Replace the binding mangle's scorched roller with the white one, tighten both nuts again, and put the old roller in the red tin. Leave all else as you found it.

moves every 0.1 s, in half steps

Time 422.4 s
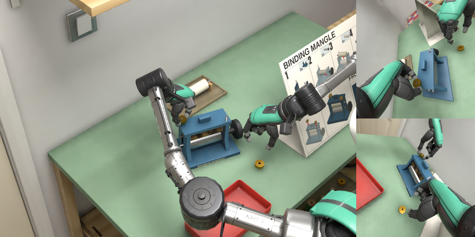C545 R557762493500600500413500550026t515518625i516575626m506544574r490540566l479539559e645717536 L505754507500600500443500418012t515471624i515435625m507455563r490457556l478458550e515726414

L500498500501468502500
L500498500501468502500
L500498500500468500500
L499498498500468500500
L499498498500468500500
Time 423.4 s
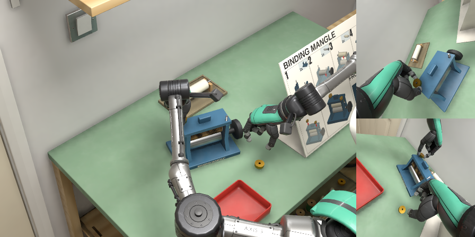C545 R557762493500600500413500550026t515518625i516575626m506544574r490540566l479539559e645717536 L505754507500600500497500400012t515471624i515435625m507455563r490457556l478458550e513725402

L502498499500468500500
L500498500500472500500
L500498500501484502500
hold
L499498498500500500500
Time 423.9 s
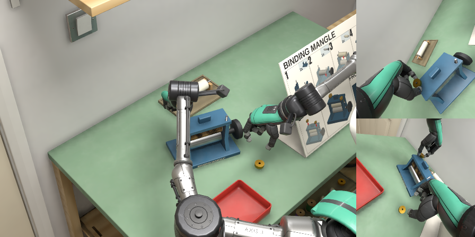C545 R557762493500600500413500550026t515518625i516575626m506544574r490540566l479539559e645717536 L505754507499600500513500401012t515471624i515435625m507455563r490457556l478458550e512724401

hold
hold
L502500499500490500500
L502500499500462500500
L500498500500438500500
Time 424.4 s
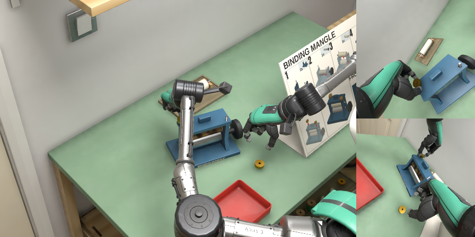C545 R557762493500600500413500550026t515518625i516575626m506544574r490540566l479539559e645717536 L505754507500600500530500405012t515471624i515435625m507455563r490457556l478458550e512724400

L500498500500426500500
L500498500500424500500
L500500500500422500500
L500498500500422500500
L500498500500424500500
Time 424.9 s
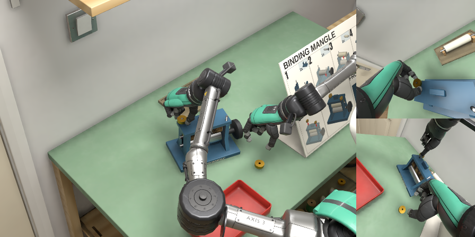C545 R557762493500600500413500550026t515518625i516575626m506544574r490540566l479539559e645717536 L505753507500600501584500446012t515471624i515435625m507455563r490457556l478458550e514720408

L500500500498424501500
L500498500498426501500
L500498500500436500500
L500500500500444500500
L500500500500448500500
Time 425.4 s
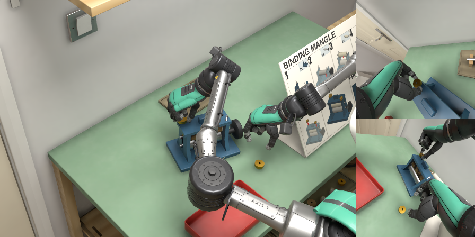C545 R557762493500600500413500550026t515518625i516575626m506544574r490540566l479539559e645717536 L504754507500600501600500503012t515471624i515435625m507455563r490457556l478458550e519719422

L502500499500448500500
L500500500500452500500
L500500500497456499500
L499500498497456499500
L499500498500456500500
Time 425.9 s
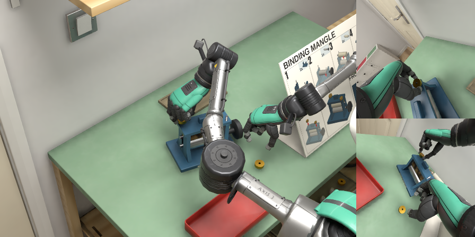C545 R557762493500600500413500550026t515518625i516575626m506544574r490540566l479539559e645717536 L504754507500600500589500545012t515471624i515435625m507455563r490457556l478458550e526718433

L499498498500458500500
L500498500500468500500
L500498500500484500500
hold
hold
hold
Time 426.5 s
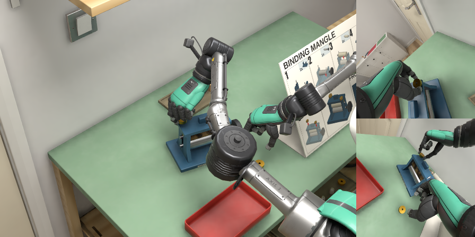C545 R557762493500600500413500550026t515518625i516575626m506544574r490540566l479539559e645717536 L504753507500600500580500560012t515471624i515435625m507455563r490457556l478458550e531712438

hold
hold
L500498500e503490501
L500496500
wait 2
L502494499
L502498499
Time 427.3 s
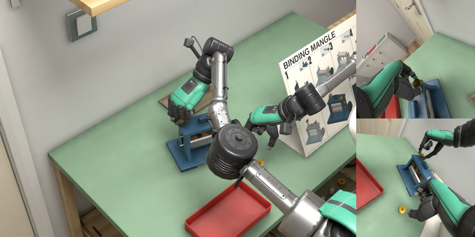C545 R557762493500600500413500550026t515518625i516575626m506544574r490540566l479539559e645717536 L504753507500600500580500560012t515471624i515435625m507455563r490457556l478458550e531711438

hold
hold
hold
hold
hold
hold
hold
L500498500
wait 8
Lt501493498i501507498
Lt500498500i500502500
Lt500501500i500499500
Lt500501500i500499500
Lt500502500i500498500
Lt500502500i500498500
Lt500503500i500497500
Lm500501504r500502504l500501503
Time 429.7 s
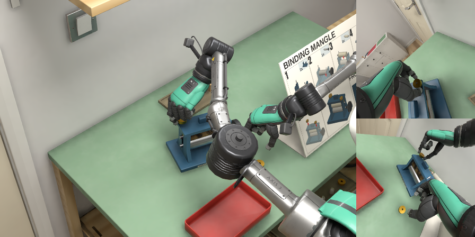C545 R557762493500600500413500550026t515518625i516575626m506544574r490540566l479539559e645717536 L504753507500600500580500560017t514475624i515431626m507455563r490457556l478458550e531711438

Lt501502500m500502507
Lm500502507r500502507l501502506
Lm500501507r500500504l500501503
Lr500500504
Ll500500502
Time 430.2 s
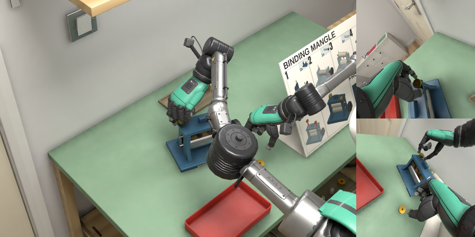C545 R557762493500600500413500550026t515518625i516575626m506544574r490540566l479539559e645717536 L504753507500600500580500560018t515476624i515429626m507457572r490459563l478460556e531711438

Lm500499502r500500502
Lr500500502
Ll500500502
Lr500501501
Ll501501501
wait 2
L500500500500506500500
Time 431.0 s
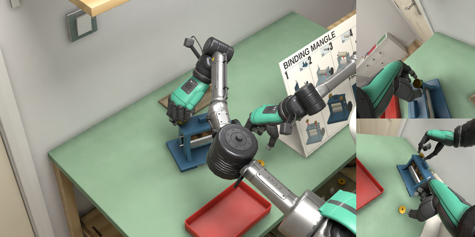C545 R557762493500600500413500550026t515518625i516575626m506544574r490540566l479539559e645717536 L504753507500600500580500560019t515477624i515429626m507456574r490460566l479461559e531711438

L502500499500526500500
L501500497500544500500
L501498497500552500500
L501498497500556500500
L499500498500560500500
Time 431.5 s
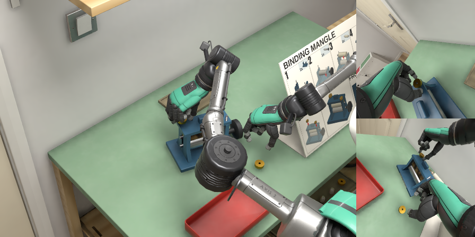C545 R557762493500600500413500550026t515518625i516575626m506544574r490540566l479539559e645717536 L504753507500600500598500522019t515477624i515429626m507456574r490460566l479461559e525710429

L499500498500562500500
L502498499500562500500
L502498499502562499500
L500500500502564499500
L499500498500564500500
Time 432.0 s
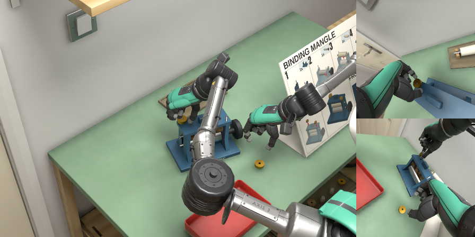C545 R557762493500600500413500550026t515518625i516575626m506544574r490540566l479539559e645717536 L504753507500600500593500464019t515477624i515429626m507456574r490460566l479461559e517712415

L499498498500562500500
L502500499500562500500
L500498500502564499500
L502500499502564499500
L499498498502562499500
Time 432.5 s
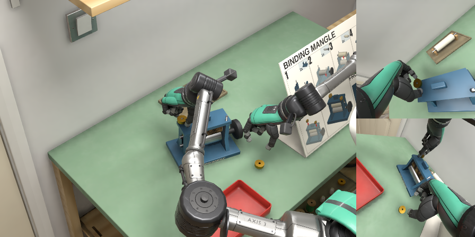C545 R557762493500600500413500550026t515518625i516575626m506544574r490540566l479539559e645717536 L504753507499600500563500423019t515477624i515429626m507456574r490460566l479461559e513716403

L499500498500562500500
L499500498500564500500
L500500500500564500500
L498498501500564500500
L500500500500564500500
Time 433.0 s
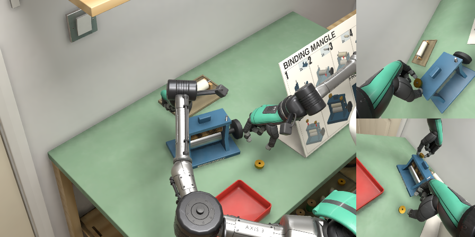C545 R557762493500600500413500550026t515518625i516575626m506544574r490540566l479539559e645717536 L504753507499600500505500400019t515477624i515429626m507456574r490460566l479461559e512722401

L500500500500564500500
L500500500500562500500
L500500500500562500500
L500500500500562500500
L500498500500558500500
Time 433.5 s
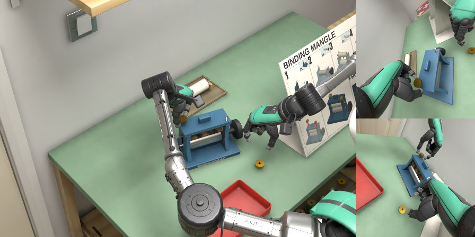C545 R557762493500600500413500550026t515518625i516575626m506544574r490540566l479539559e645717536 L504753507499600501450500413019t515477624i515429626m507456574r490460566l479461559e514725409

L502500499500554500500
L502500499500550500500
L502500499498548501500
L500498500498536501500
L500498500500518500500
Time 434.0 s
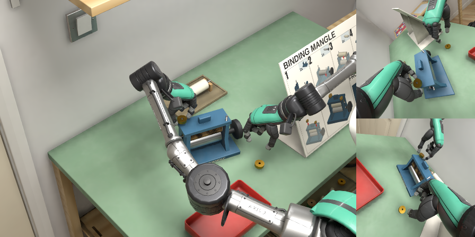C545 R557762493500600500413500550026t515518625i516575626m506544574r490540566l479539559e645717536 L504753507500600500421500439019t515477624i515429626m507456574r490460566l479461559e519725423

hold
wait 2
L500500500
hold
hold
Lt500495500i500506500
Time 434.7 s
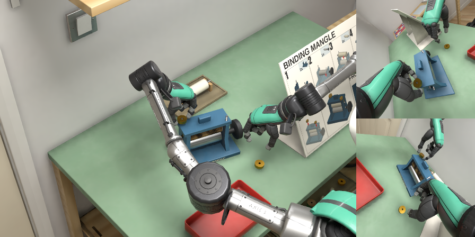C545 R557762493500600500413500550026t515518625i516575626m506544574r490540566l479539559e645717536 L504753507500600501420500440019t515476624i515430626m507456574r490460566l479461559e519724423

hold
Lt500495500i500506500
Lt500495500i500501500
Lt500497499i501505499
Lt500493498i501509498m500500498r500500498l500500499
Lt501489497i502513496m500500497r500500497l500500497
Li502513496m500500497
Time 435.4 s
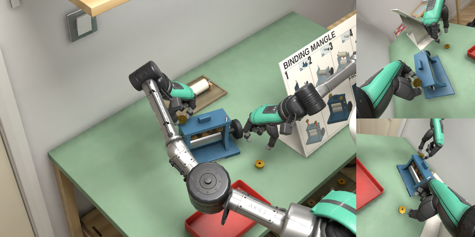C545 R557762493500600500413500550026t515518625i516575626m506544574r490540566l479539559e645717536 L504753507500600501420500440011t515471624i515435626m507456573r490460564l479461558e519724423

Lt501488497i502514496m500500497r500500497l501500497
Lm500500497r500500497
Lm500500497r500500497l501499498
Lm500500497r500500497l500500498
hold
Lm500500497r500499497l500499498
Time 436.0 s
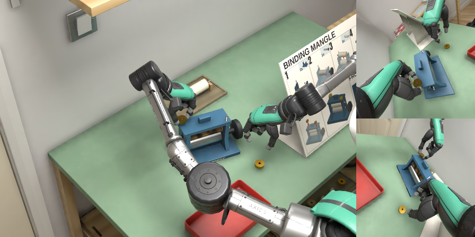C545 R557762493500600500413500550026t515518625i516575626m506544574r490540566l479539559e645717536 L504753507500600501420500440011t515471624i515435625m507456567r491460559l479461553e519724423

hold
Lm500500497
Lr499499499l500499499
hold
Lm500499499r499499499
hold
hold
Lr500498499l500499499
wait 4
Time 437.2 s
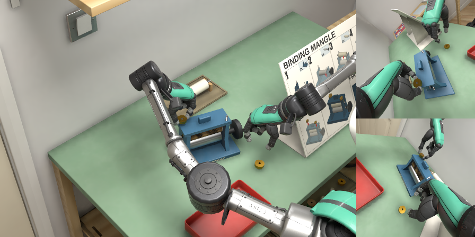C545 R557762493500600500413500550026t515518625i516575626m506544574r490540566l479539559e645717536 L504753507500600501420500440012t515471624i515435625m507455563r490457556l478458550e519724423

L500498500500490500500
L500500500500472500500
L501500497500456500500
L501498497500452500500
L499498498500452500500
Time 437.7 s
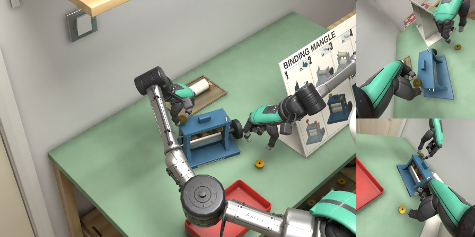C545 R557762493500600500413500550026t515518625i516575626m506544574r490540566l479539559e645717536 L504753507499600500439500421011t514471624i515435626m507455563r490457556l478458550e515726415

L500500500500448500500
L500500500500438500500
L500498500500432500500
L500498500502430499500
L500500500502426499500
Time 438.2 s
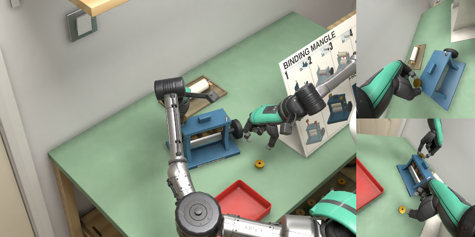C545 R557762493500600500413500550026t515518625i516575626m506544574r490540566l479539559e645717536 L504753507500600500490500400012t515471624i515435625m507455563r490457556l478458550e513726403

L502500499500420500500
L502500499500418500500
L500498500500418500500
L500500500500418500500
L500500500500418500500
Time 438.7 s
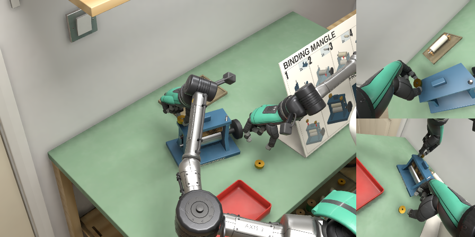C545 R557762493500600500413500550026t515518625i516575626m506544574r490540566l479539559e645717536 L504753507500600500559500420012t515471624i515435625m507455563r490457556l478458550e513723404

L500498500500418500500
L500500500500418500500
L500500500500418500500
L500498500498416501500
L503500501497416499500
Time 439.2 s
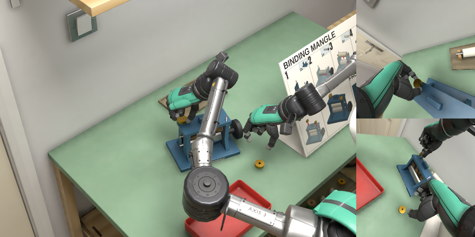C545 R557762493500600500413500550026t515518625i516575626m506544574r490540566l479539559e645717536 L504753507500600500598500482012t515472624i515436625m507455563r490457556l478458550e517720418

L503500501499420498500
L503500501500434500500
L502500499498448501500
L502500499499456498500
L502500499499458498500
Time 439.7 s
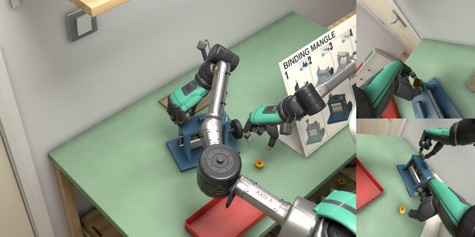C545 R557762493500600500413500550026t515518625i516575626m506544574r490540566l479539559e645717536 L504753507500600500592500538012t514472624i515436625m507455563r490457556l478458550e525719432

L502500499500458500500
L500498500500462500500
L500498500500476500500
hold
hold
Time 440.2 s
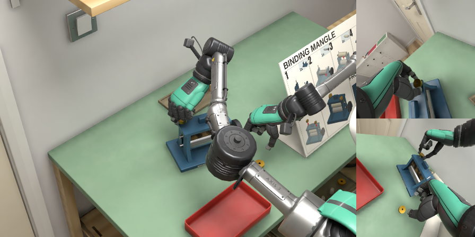C545 R557762493500600500413500550026t515518625i516575626m506544574r490540566l479539559e645717536 L504753507500600500579500561012t514472624i515436625m507455563r490457556l478458550e531712438

hold
hold
L500498500t503488497i502512497
L500496500e504486500
hold
L500494500
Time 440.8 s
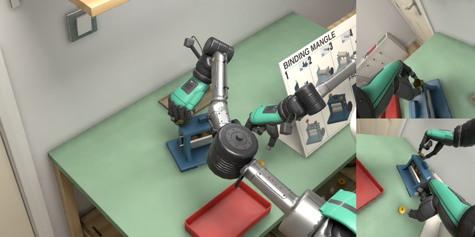C545 R557761493500600500413500550026t515518625i516575626m506544574r490540566l479539559e645716536 L504753507500600500580500560012t515472624i516436626m507455563r490457556l478458550e531710438

L500498500
hold
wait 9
L502500499
hold
hold
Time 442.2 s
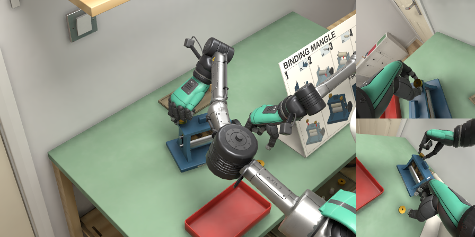C545 R557762493500600500413500550026t515518625i516575626m506544574r490540566l479539559e645717536 L504753507500600500580500560012t515472624i516436626m507455563r490457556l478458550e531710437

hold
L500500500
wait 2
Lt501492498i501508498
Lt500498500i500502500
Lt500501500i500499500
Lt500501500i500499500
Lt500502500i500498500
Lt500502500i500498500
Lt500504500i500495500m500501503r500501502l500501501
Lm500501507r500504504l501502505
Lt501502500i500498500m499502507r500501505l500502504
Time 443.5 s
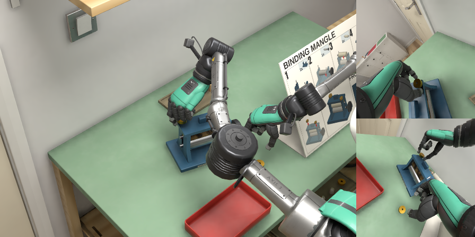C545 R557762493500600500413500550026t515518625i516575626m506544574r490540566l479539559e645717536 L504753507500600500580500560020t515477625i515429626m507456566r490458558l478459552e531710438

Lm499500506r500501503l501502506
Lm500500505r500499504
Lt500499500m500500502l501501504
Lm500500502r500500503l500500502
Lr500500502
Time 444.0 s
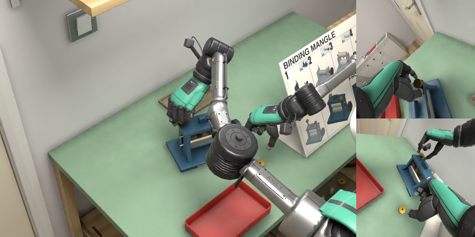C545 R557762493500600500413500550026t515518625i516575626m506544574r490540566l479539559e645717536 L504753507500600500580500561019t515477625i515429626m506457574r490459564l479461559e531710438

hold
Lr500501501
Lr500501501
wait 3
L500498500500506500500
L500498500500526500500
L500498500500546500500
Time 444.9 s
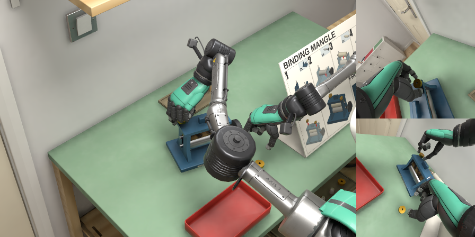C545 R557762493500600500413500550026t515518625i516575626m506544574r490540566l479539559e645717536 L504753507500600500587500550019t515477625i515429626m506457574r490460566l479461559e530710436

L501500497500554500500
L501500497500558500500
L500498500500560500500
L500498500500562500500
L502500499500562500500
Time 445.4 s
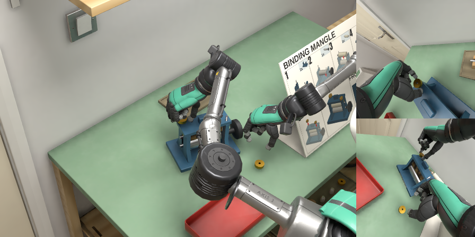C545 R557762493500600500413500550026t515518625i516575626m506544574r490540566l479539559e645717536 L504753507500600499600500498019t515477625i515429626m506457574r490460566l479461559e521710423

L501500497502564499500
L500498500502564499500
L500498500500562500500
L500500500500562500500
L500500500502564499500
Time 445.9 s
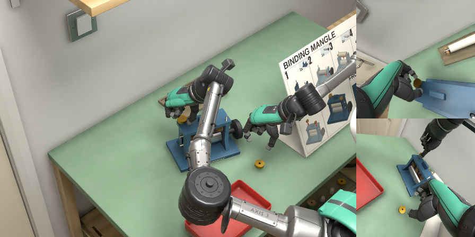C545 R557762493500600500413500550026t515518625i516575626m506544574r490540566l479539559e645717536 L504753507500600499582500443019t515477625i515429626m506457574r490460566l479461559e516713409

L499500498502564499500
L499500498500562500500
L500500500500562500500
L500500500500564500500
L500498500502564499500
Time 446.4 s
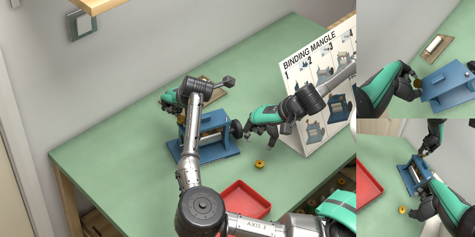C545 R557762493500600500413500550026t515518625i516575626m506544574r490540566l479539559e645717536 L504753507499600499537500407019t515477625i515429626m506457574r490460566l479461559e513718401

L499500498502562499500
L499500498500562500500
L500500500500564500500
L500498500500564500500
L500498500500564500500
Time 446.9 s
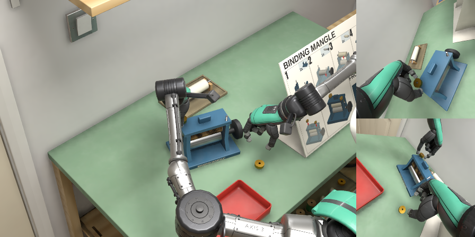C545 R557762493500600500413500550026t515518625i516575626m506544574r490540566l479539559e645717536 L504753507499600500481500402019t515477625i515429626m506457574r490460566l479461559e513723403

L502500499500562500500
L502502499500562500500
L500500500500558500500
L500500500500552500500
L500498500498546501500
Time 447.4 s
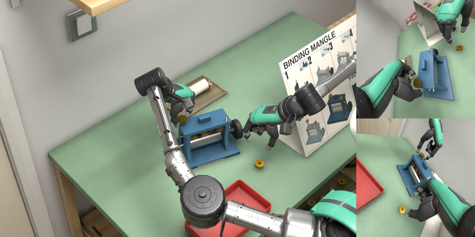C545 R557762493500600500413500550026t515518625i516575626m506544574r490540566l479539559e645717536 L504753507500600501435500424019t515477625i515429626m506457574r490460566l479461559e516725415

L500498500498546501500
L500498500500538500500
hold
hold
hold
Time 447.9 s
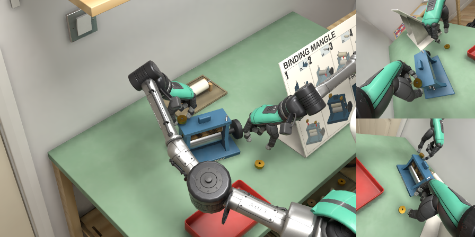C545 R557762493500600500413500550026t515518625i516575626m506544574r490540566l479539559e645717536 L504753507500600501420500439019t515477625i515429626m506457574r490460566l479461559e519724423

L502500499
hold
hold
hold
L500498500t500494500i500507500
L500498500500502500500
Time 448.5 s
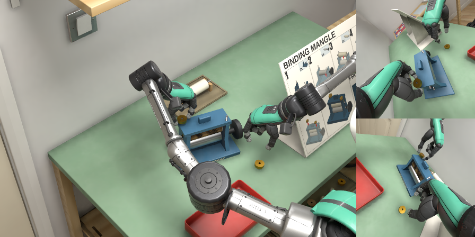C545 R557762493500600500413500550026t515518625i516575626m506544574r490540566l479539559e645717536 L504753507500600500421500439017t515475625i515431626m506457574r490460566l479461559e519724423

Lt500494499i500508499
Lt500499500i500504499
Lt500495499i501508498
Lt500491498i501512497m500500497r500500497l500499498
Lt501488497i502515496l501500497
Li502514496m500500497r500500497l501499497
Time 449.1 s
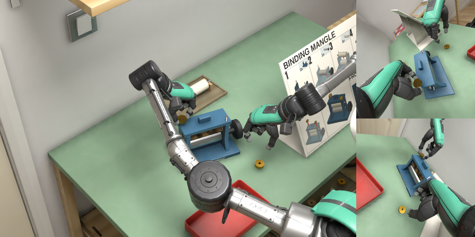C545 R557762493500600500413500550026t515518625i516575626m506544574r490540566l479539559e645717536 L504753507500600500420500440011t515472625i515435626m506457572r490460563l479461557e520724424

Lm500500497r500500497l501499498
Lm500500497l500500498
Lm500500497r500500497l500500498
hold
Lm500500497r500499497l500499498
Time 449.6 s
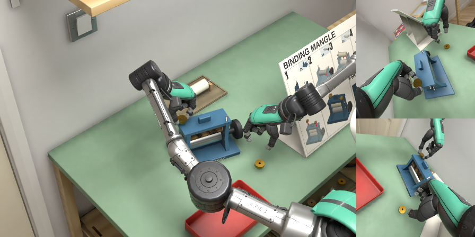C545 R557762493500600500413500550026t515518625i516575626m506544574r490540566l479539559e645717536 L504753507500600500420500440011t515472625i515435626m507456567r490460559l479460554e519724424

hold
Lm500500497r500499498l500499498
hold
hold
Lm500499499r500499499l500499499
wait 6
L502498499
hold
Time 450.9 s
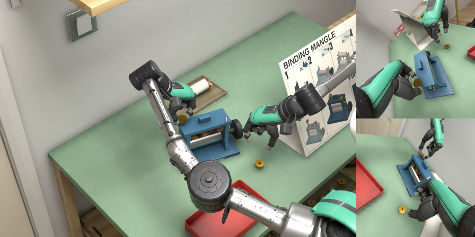C545 R557762493500600500413500550026t515518625i516575626m506544574r490540566l479539559e645717536 L504753507500600500420500440011t515472625i515436626m507455563r490458556l478458551e519724424

hold
L500498500500490500500
L500500500500472500500
L499500498500458500500
L501498497500452500500
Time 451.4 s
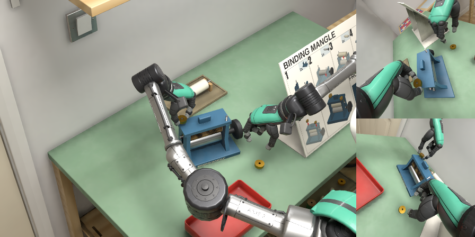C545 R557762493500600500413500550026t515518625i516575626m506544574r490540566l479539559e645717536 L504753507500600500432500427012t515472625i516436626m507455563r490458556l478458551e517725418

L499498498500452500500
L500500500500448500500
L500500500500440500500
L499498498500434500500
L499498498500430500500
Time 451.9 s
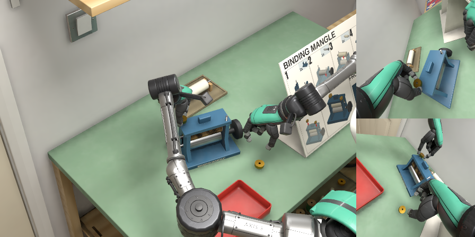C545 R557762493500600500413500550026t515518625i516575626m506544574r490540566l479539559e645717536 L504753507500600499476499403012t515472625i516436626m507455563r490458556l478458551e513726406

L500500500501426502500
L500500500501420502500
L500498500502418499500
L499498498502418499500
L500500500500418500500
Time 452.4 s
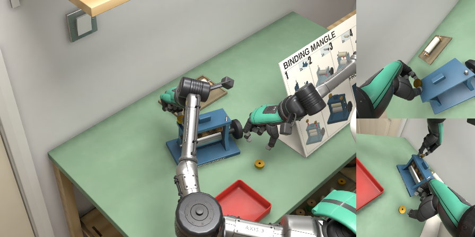C545 R557762493500600500413500550026t515518625i516575626m506544574r490540566l479539559e645717536 L504753507500600500546500411012t515472625i516436626m507455563r490458556l478458551e513723402

L500500500500418500500
L500498500500418500500
L500498500500418500500
L500498500500416500500
L500500500500416500500
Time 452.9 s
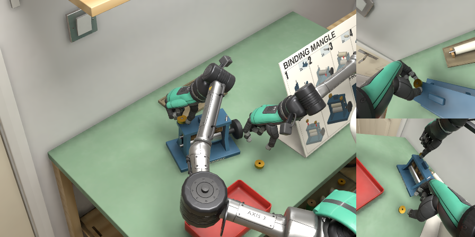C545 R557762493500600500413500550026t515518625i516575626m506544574r490540566l479539559e645717536 L504753507500600501594500466012t515473625i516436626m507455563r490458556l478458551e516720414

L500500500497418499500
L503500501497420499500
L503500501499432498500
L502500499500446500500
L502500499500454500500
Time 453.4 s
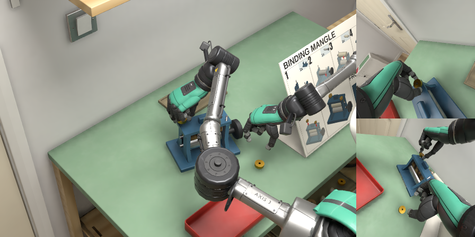C545 R557762493500600500413500550026t515518625i516575626m506544574r490540566l479539559e645717536 L504753507500600501595500530012t514473625i516437626m507455563r490458556l478458551e523720430

L502500499499458498500
L502500499499458498500
L502498499500462500500
L500498500500476500500t502487497i501512497r499499499
hold
